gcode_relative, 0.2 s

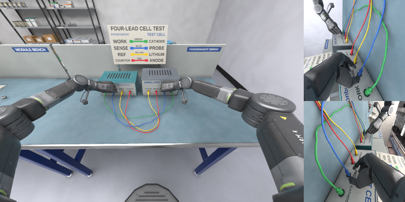R 695 -95 72, 70 1 -71, -1 100 0, 13, tips 15 27 124, 15 68 125, 7 43 73, -10 41 66, -21 39 59. L 692 285 68, 70 -2 -72, 3 100 0, 14, tips 14 -27 124, 16 -67 125, 6 -43 74, -10 -40 66, -21 -39 60. Base. Head 0 40. Camera 105 1 523, 73 0 -68, 0 -100 0

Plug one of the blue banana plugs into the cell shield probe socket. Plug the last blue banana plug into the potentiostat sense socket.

T1 G91 G1 X-7.7 Y-0.2 Z16.6
T1 M100 (middle) 0.0 0.8 1.4
T2 G91 G1 X-7.9 Y0.4 Z15.3 A0.0 B0.0 C0.0 S13.7
